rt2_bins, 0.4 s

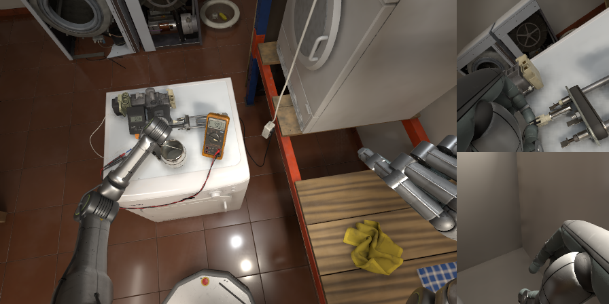R 578 60 663, 30 88 -36, -51 47 72, 14, tips 18 33 148, 18 79 149, 7 52 88, -12 48 78, -25 47 71. L 652 669 7, 8 9 -99, -63 -76 -12, 0, tips 20 -45 127, 22 -65 129, 8 -53 75, -12 -51 67, -26 -50 61. Camera 372 153 965, 31 22 -93, 59 -81 1

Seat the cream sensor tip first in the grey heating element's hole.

0 128 128 128 128 128 128 224 128 128 128 128 128 128 128 128 128 128 128 128 128 128 128 130 126 128 128 128 128 254 128 128 128 128 128 128 128 128 128 128 128 128 128 128 128
